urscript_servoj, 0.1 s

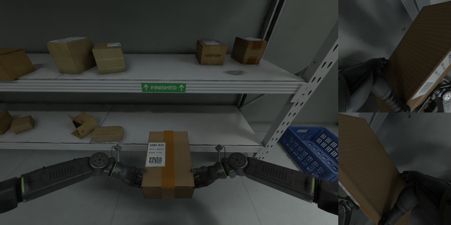R joints 52 56 -84 100 133 -42 77, 420 -77 373, -21 97 13, 18 16 -97, 81, tips 12 -17 100, 18 100 96, 3 96 103, -11 94 100, -24 89 85. L joints 54 57 -86 100 135 -41 75, 420 81 376, -20 -97 13, -18 16 97, 81, tips 12 15 100, 17 -103 93, 3 -99 100, -11 -97 98, -24 -94 81. Torso joints 219. Base. Head 0 37. Camera 140 0 904, 80 0 -60, 0 -100 0
servoj([0.9076, 0.9693, -1.4633, 1.7411, 2.3227, -0.7360, 1.3357]) # right
rq_move(0) # right
set_thumb([0.012, -0.017, 0.100]) # right
set_index([0.018, 0.100, 0.096]) # right
set_middle([0.003, 0.096, 0.103]) # right
set_ring([-0.011, 0.094, 0.100]) # right
set_little([-0.024, 0.089, 0.085]) # right
servoj([0.9372, 0.9874, -1.5003, 1.7522, 2.3578, -0.7208, 1.3162]) # left
rq_move(0) # left
set_thumb([0.012, 0.015, 0.100]) # left
set_index([0.017, -0.103, 0.093]) # left
set_middle([0.003, -0.099, 0.100]) # left
set_ring([-0.011, -0.097, 0.098]) # left
set_little([-0.024, -0.094, 0.081]) # left
set_torso([0.219])
set_base([0.000, 0.000, 0.0000])
set_head([0.0007, 0.6396])

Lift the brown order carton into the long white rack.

servoj([0.9223, 0.9720, -1.4623, 1.7613, 2.3209, -0.7315, 1.3587]) # right
set_thumb([0.012, 0.009, 0.105]) # right
set_index([0.018, 0.096, 0.098]) # right
set_middle([0.004, 0.077, 0.106]) # right
set_ring([-0.010, 0.086, 0.103]) # right
set_little([-0.026, 0.090, 0.084]) # right
servoj([0.9581, 0.9928, -1.5071, 1.7736, 2.3564, -0.7137, 1.3395]) # left
set_thumb([0.013, -0.008, 0.105]) # left
set_index([0.018, -0.097, 0.096]) # left
set_middle([0.003, -0.085, 0.104]) # left
set_ring([-0.010, -0.088, 0.102]) # left
set_little([-0.023, -0.096, 0.080]) # left
set_torso([0.244])
set_base([0.000, 0.000, 0.0004])
